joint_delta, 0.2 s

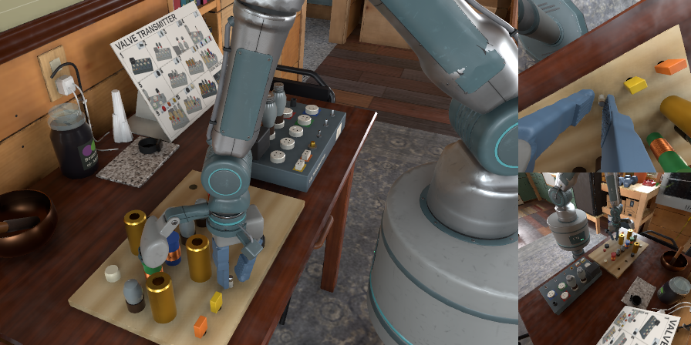R joints -40 40 127 5 11 67, 355 279 38, 2 4 -100, 53 85 5, 18. Torso joints 184. Camera -32 693 696, 48 -64 -59, -80 -60 0

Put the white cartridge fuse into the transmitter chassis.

R500500500499501501482
